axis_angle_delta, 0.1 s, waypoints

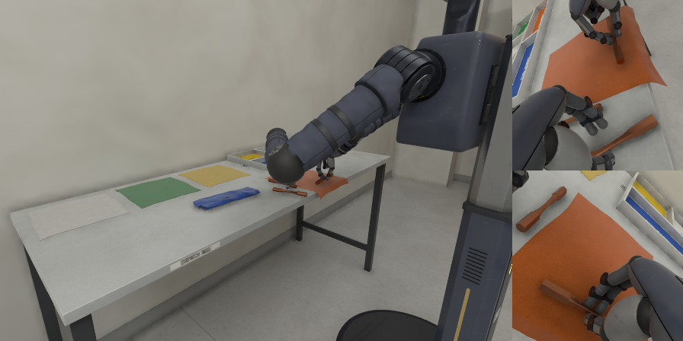R 477 -40 830, 0 0 -100, 98 19 0, 4, tips 15 37 124, 24 55 125, 6 56 125, -10 43 56, -22 42 51. L 479 167 841, -1 0 -100, -45 89 0, 28, tips 15 -25 124, 24 -68 126, 6 -68 126, -10 -40 66, -21 -39 59. Base. Camera -277 908 1211, 76 -58 -29, -61 -80 0

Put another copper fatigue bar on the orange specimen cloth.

right position: -0.2 0.1 -0.7; rotation: 0.16 0.04 -0.99 0.5; gripper: 0.0; thumb: 0.3 1.6 -0.6; index: -0.2 -0.8 -0.3; middle: 0.0 -0.8 -0.4; ring: 0.0 0.0 0.0; little: 0.0 0.0 0.0
left position: 0.0 0.1 -1.6; rotation: 0.19 0.22 0.96 0.1; gripper: 2.8; thumb: 0.0 0.0 0.0; index: 0.0 0.0 0.0; middle: 0.0 0.0 0.0; ring: 0.0 0.0 0.0; little: 0.0 0.0 -0.1
base: 0.1 0.0 0.0
